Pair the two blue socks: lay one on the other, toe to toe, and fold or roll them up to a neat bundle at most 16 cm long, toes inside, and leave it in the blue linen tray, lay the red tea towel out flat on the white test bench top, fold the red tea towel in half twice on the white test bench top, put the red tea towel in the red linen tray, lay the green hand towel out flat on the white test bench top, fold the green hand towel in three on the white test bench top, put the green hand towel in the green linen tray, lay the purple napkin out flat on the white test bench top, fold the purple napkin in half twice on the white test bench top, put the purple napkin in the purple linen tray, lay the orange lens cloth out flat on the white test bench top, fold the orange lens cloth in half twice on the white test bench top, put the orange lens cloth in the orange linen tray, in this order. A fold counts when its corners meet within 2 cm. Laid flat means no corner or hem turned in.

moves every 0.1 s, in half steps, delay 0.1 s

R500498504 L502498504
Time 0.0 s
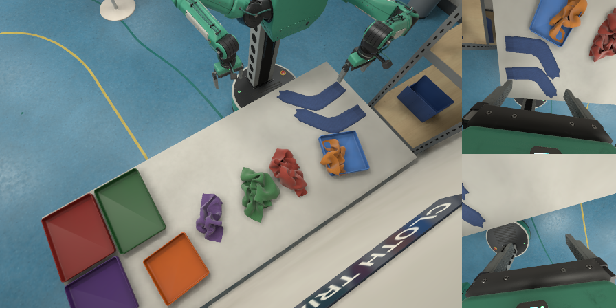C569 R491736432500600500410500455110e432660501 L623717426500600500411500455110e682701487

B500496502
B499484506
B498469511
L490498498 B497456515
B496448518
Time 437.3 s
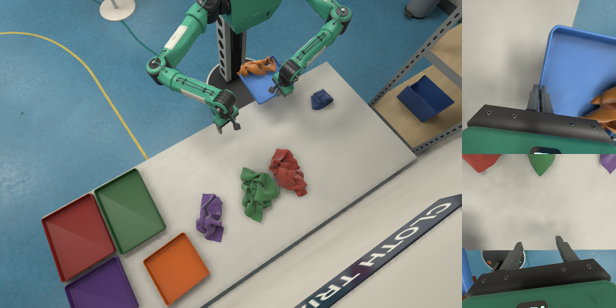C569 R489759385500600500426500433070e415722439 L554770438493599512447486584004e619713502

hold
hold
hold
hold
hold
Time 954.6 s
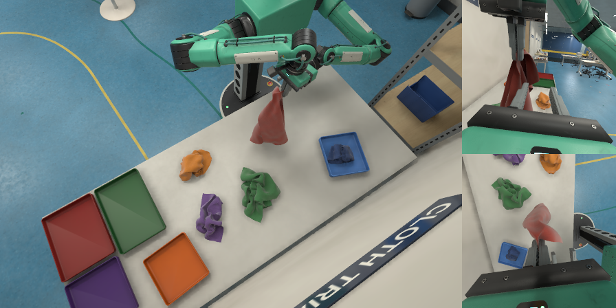C569 R544690384492599493439500580003e459657403 L546701404420503440440509579045e668733473

hold
hold
hold
L494498500500500500503
L486496494500500500496
L476494486
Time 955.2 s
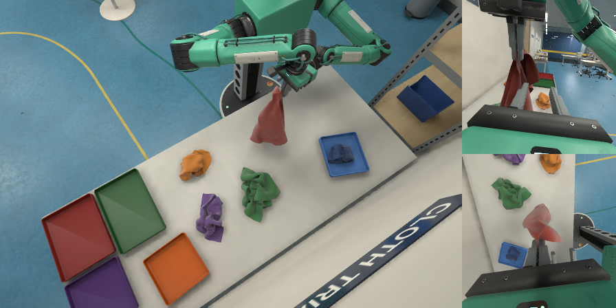C569 R544690384492599493440500580003e459657403 L546701403420503440440509579046e668733473

L470494480500500500495
L468494478
L470494480
L476494484
L482496490
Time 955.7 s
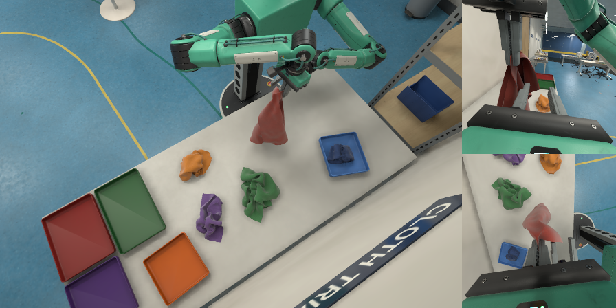C569 R543690384492599493440500580003e459657403 L537700397420504440440508580039e659732465

hold
L498498502
hold
hold
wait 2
L502498504
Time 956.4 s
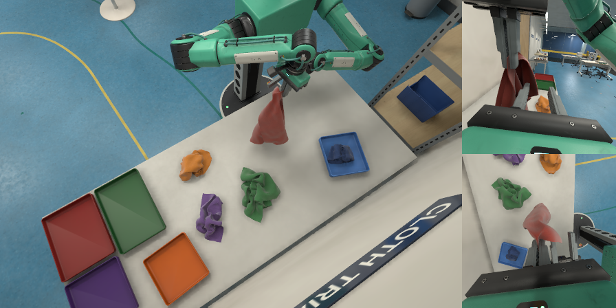C569 R544690384492599493439500580003e459657403 L535700396420504440440508580039e658732465

hold
hold
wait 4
L500498504498500500486
L502498504498500500474
L500496504500500500500
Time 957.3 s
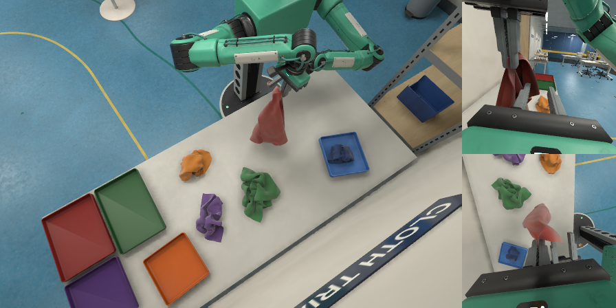C569 R544690384492599493440500580003e459657403 L536700396420503440440509579026e658732465

L500496504500500500487
hold
L502500504
hold
L500496504
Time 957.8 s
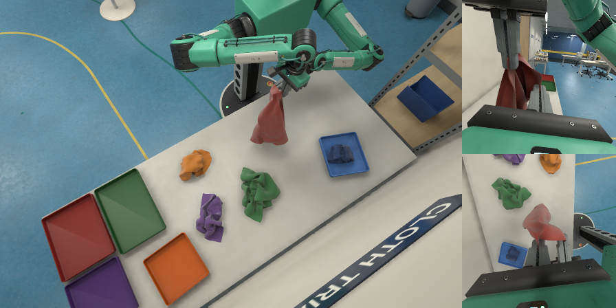C569 R543690384492599493440500580003e459657403 L536700396420503440440509579002e658732465

L500498504
L500500504
hold
hold
L500496504
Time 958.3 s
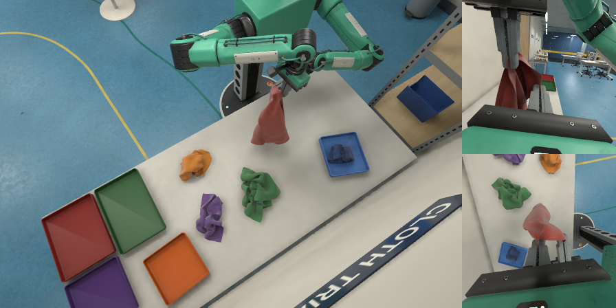C569 R544690384492599493440500580003e459657403 L536700396420503439440509579002e658732465

hold
hold
hold
hold
R500496504500500500515
R500494504500500500526
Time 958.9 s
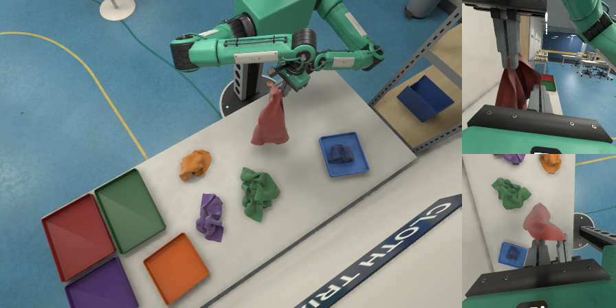C569 R544690384492599493440500580007e459657403 L536700396420503440440509579002e658732465

R498488502
R496480502500500500505
R490472496
R484462490500500500511e498484512
R474452482500498500500e492484516
